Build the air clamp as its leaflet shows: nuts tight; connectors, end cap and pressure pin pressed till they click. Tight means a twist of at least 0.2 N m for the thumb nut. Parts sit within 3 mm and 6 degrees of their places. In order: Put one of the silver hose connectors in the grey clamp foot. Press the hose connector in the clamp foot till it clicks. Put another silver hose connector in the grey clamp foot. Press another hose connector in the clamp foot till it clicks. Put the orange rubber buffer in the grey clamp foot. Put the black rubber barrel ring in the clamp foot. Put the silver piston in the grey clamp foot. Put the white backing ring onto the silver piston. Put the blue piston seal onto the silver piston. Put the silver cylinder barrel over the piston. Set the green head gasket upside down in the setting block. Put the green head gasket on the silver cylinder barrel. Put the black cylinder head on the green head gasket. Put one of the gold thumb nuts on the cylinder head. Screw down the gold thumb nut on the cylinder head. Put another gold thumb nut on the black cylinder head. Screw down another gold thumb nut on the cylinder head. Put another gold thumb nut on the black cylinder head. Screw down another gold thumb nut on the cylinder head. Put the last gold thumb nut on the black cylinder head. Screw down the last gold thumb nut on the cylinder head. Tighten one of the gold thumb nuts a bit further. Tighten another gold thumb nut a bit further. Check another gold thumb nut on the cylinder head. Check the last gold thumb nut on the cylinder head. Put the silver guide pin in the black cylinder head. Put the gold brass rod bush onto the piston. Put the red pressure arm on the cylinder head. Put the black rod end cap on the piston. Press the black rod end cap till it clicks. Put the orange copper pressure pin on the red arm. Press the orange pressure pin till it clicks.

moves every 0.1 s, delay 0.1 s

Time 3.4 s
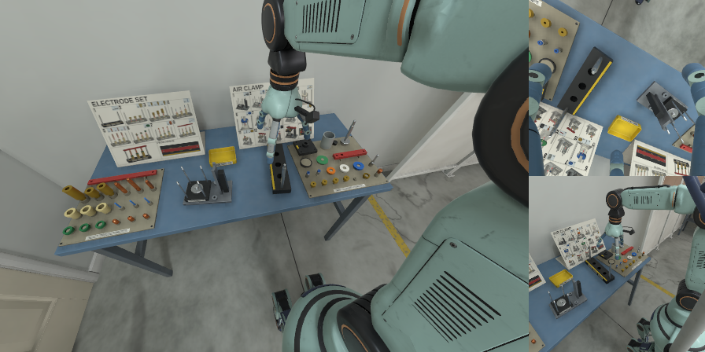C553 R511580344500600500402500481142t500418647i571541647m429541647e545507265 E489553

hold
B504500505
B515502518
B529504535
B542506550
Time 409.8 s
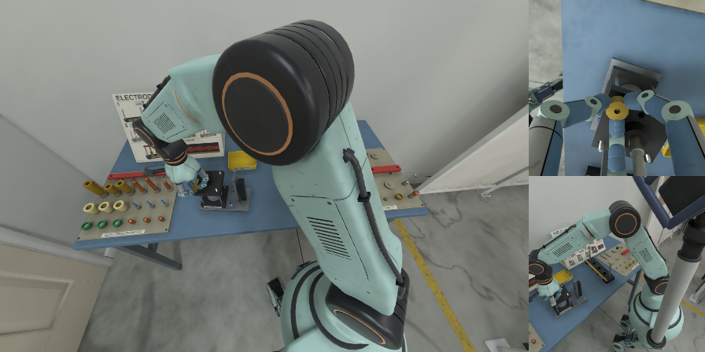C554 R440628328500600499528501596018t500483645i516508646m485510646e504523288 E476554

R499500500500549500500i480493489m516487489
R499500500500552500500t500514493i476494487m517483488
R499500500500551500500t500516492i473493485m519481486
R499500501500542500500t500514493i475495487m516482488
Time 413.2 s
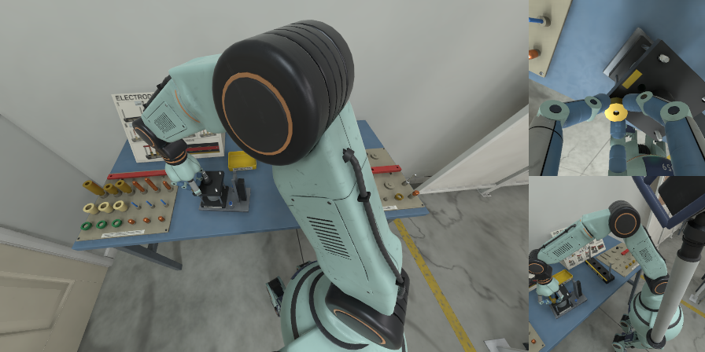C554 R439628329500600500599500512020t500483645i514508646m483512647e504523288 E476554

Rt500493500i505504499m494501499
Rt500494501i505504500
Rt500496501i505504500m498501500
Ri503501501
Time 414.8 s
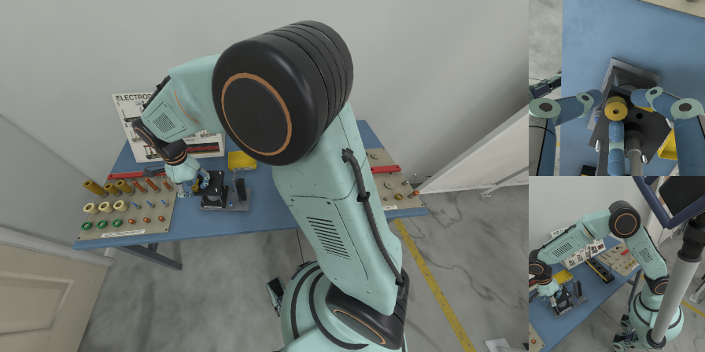C554 R439628328500600500520500598036t500474646i523513646m477513647e504523289 E476554

Rt500504500m505498500
Rt500504500m504498500
Rt500504500i496498500m504498500
Rt500504500i496498500m504497500
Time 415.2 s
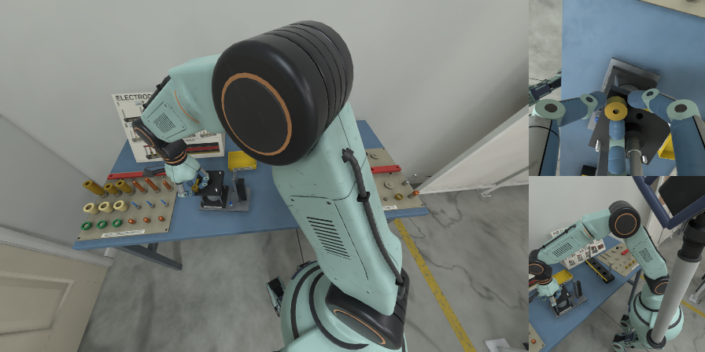C554 R439628328500600500520500598025t500480646i518511646m482510647e504523289 E476554

Rt500504500i496498500m500499500
Rt500499500i496498500m499500500
Rt500499500i496498501
Rt500507497i493496497m509494496
Rt500517492i482489488m521488488
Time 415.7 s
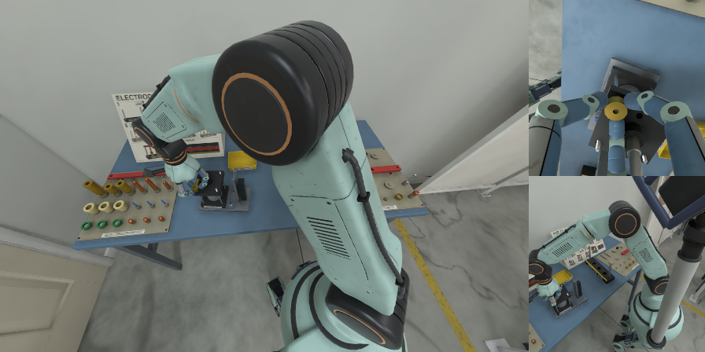C554 R439628329500600500520500598022t500480647i515509647m482510647e504523289 E476554

R500500499500510500500t500521490i477486483m526485484
R500500500500525500500i478487484
R500500500500538500500m523485485
R500499500500546500500i476490484
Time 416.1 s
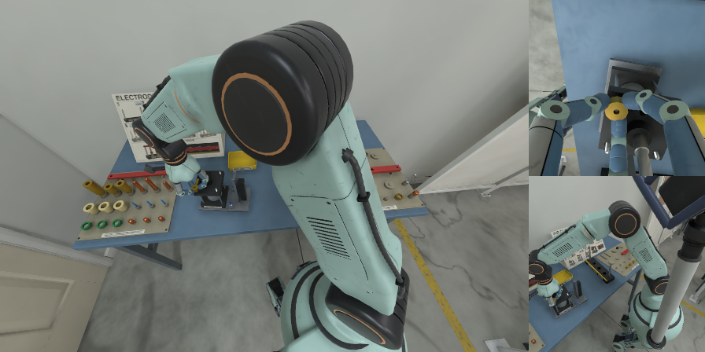C554 R439628328500600500551500586018t500483646i515505646m487513646e504523289 E476554

R501499499500547500500t500519490i474492484m521480484
R501499499500543500500t500518490i474496486m517477485
R501499499500529500500t500520489i470497483m517472483
R501498498500513500500t500523487i468499481m518468480
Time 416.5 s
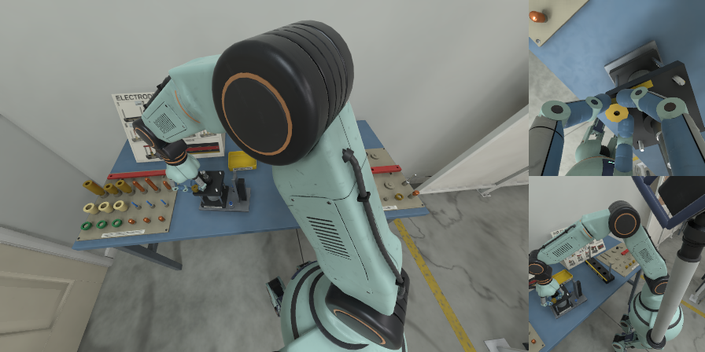C554 R439629329500600500589501546017t500484646i515499644m492517645e504523288 E476554

Rt501525484i467498478m520466476
Rt501525484i467499479m519465476
Rt501525484i467501479m518463476
Rt501525484i467502480
Rt501525484m517461475
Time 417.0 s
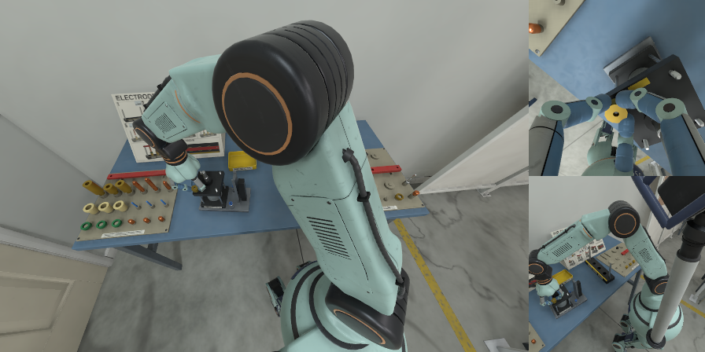C554 R439629329499600500592501540016t500485645i514500644m493517645e504523288 E476554

Rt501525484i466503480m517460475
Rt502526484i466504480m516459474
Rt502526484
Rt502526484i466505481
Rt502526484
Rt502526483i466505480
Rt502526484
